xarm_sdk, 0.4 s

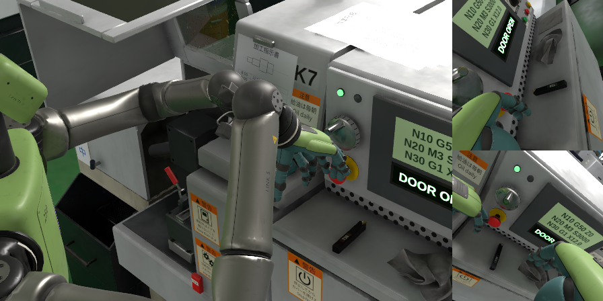R 556 -101 1266, 0 0 -100, 92 40 0, 96, tips 15 -12 123, 21 106 124, 4 106 125, -13 107 122, -28 104 102. L 574 95 1143, 6 7 -100, -89 45 -2, 78, tips 15 -2 125, 24 -93 126, 6 -96 126, -10 -40 66, -22 -39 59. Camera 278 -991 1934, 14 83 -54, 98 -20 -6
right.set_servo_cartesian([555.9, -100.9, 1265.9, -179.8, -0.2, 113.7])
right.set_gripper_position(850)
right.move_thumb(15.0, -12.0, 123.1)
right.move_index(21.1, 105.6, 124.2)
right.move_middle(3.9, 106.2, 125.3)
right.move_ring(-12.5, 106.7, 121.6)
right.move_little(-28.2, 104.4, 102.2)
left.set_servo_cartesian([574.3, 95.4, 1143.5, -178.8, 5.1, -116.4])
left.set_gripper_position(690)
left.move_thumb(15.2, -1.7, 125.4)
left.move_index(23.7, -93.0, 126.2)
left.move_middle(5.8, -96.1, 125.7)
left.move_ring(-9.9, -40.0, 66.4)
left.move_little(-21.7, -39.5, 59.1)

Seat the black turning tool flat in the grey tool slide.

right.set_servo_cartesian([579.4, -116.7, 1273.7, -180.0, 0.0, 113.7])
left.set_servo_cartesian([614.4, 16.7, 1110.4, -178.7, 8.1, -132.1])
left.set_gripper_position(511)
left.move_thumb(15.3, -11.6, 124.8)
left.move_index(23.4, -82.4, 125.5)
left.move_middle(6.3, -81.3, 125.2)
left.move_ring(-9.9, -39.9, 65.8)
left.move_little(-20.7, -39.5, 60.1)
